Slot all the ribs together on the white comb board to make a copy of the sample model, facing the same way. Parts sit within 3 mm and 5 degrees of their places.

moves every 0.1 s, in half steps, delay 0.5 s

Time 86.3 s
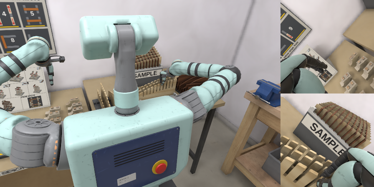C531 R539632510488599512466485593000t513531605i514545606m505538553e600577429 L396595442500600500540500409080t513510603i518411604m503411605e366578362

Rt500502499i500498499
Rt500499500i500501500
Rt500498500i500501500
Rt500498500i500501500
Rt500497500i500502500
Rt500495500i499507499m500500502
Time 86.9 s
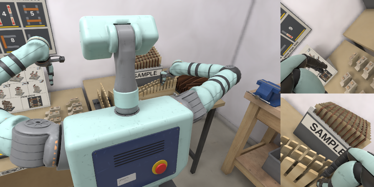C531 R539632510487599512466485593000t513531605i514545606m505538553e600577429 L396595442500600500540500409080t513510603i518411604m503411605e366578362

Rt500496500i499505499m500499505
Rt500499500m500499504
Rt500502500i500501500m500499506
Rm500500503
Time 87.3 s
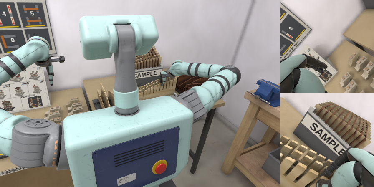C531 R539632510487599512466485593001t513529605i514547606m505538553e600577429 L396595442500600500540500409080t513510603i518411604m503411605e366578362

Rm500501503
Rm500500502
Rm500500502
hold
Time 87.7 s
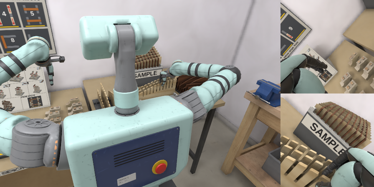C531 R539632510487599512466485593006t512525605i513552605m505537557e600577429 L396595442500600500540500409080t513510603i518411604m503411605e366578362

Rm500500501
Rm500500501
hold
hold
R498490497
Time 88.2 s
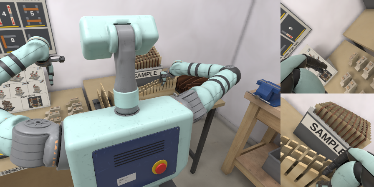C531 R539632510487599512466485593004t512527605i513552605m505537562e600577429 L396595442500600500540500409080t513510603i518411604m503411605e366578362

R500484496
R501478497
R499472498
R498468497
R498466497
R499470498
R499478498
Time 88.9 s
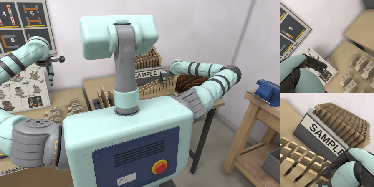C531 R539630510488599512466485593004t512527605i513552605m505537562e600576429 L396595442500600500540500409080t513510603i518411604m503411605e366578362

R499488498
hold
hold
hold
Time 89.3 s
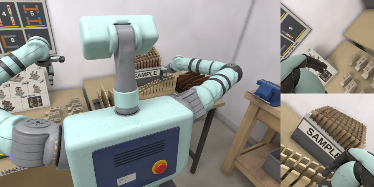C531 R539624510487599512466485593004t512527605i513552605m505537562e601574428 L396595442500600500540500409080t513510603i518411604m503411605e366578362

Rt500496501i500505502m500500504
Rt500485502i499518502m499501516
Rt500472501i502527501m498524537
R501496497t500467498i502530497m497545538
Rt500474497i505522497m499545527
Rm500532509
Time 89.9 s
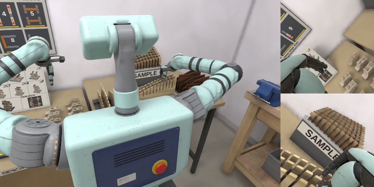C531 R539623510487599512466485593004t512527605i513552605m505537562e600573428 L396595442500600500540500409080t513510603i518411604m503411605e366578362

Ri503505499m501517500
hold
R498496497t500502501i500498501m500498499
R495496496500498500500t500508501i500492501m500490500
